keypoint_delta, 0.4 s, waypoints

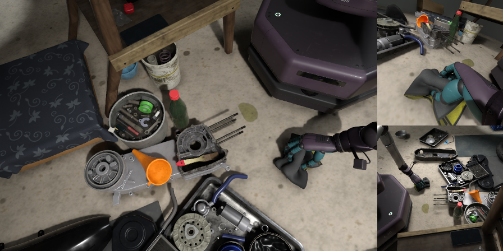R 302 814 238, -30 91 -29, -87 -14 47, 36, tips 19 23 125, 21 71 124, 4 78 124, -13 82 121, -28 83 109. Camera 840, -8 90 43, 100 9 0

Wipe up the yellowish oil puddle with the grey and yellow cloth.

R502504499464496520521503489t499530489i499478495m500479498r500480500l500480500
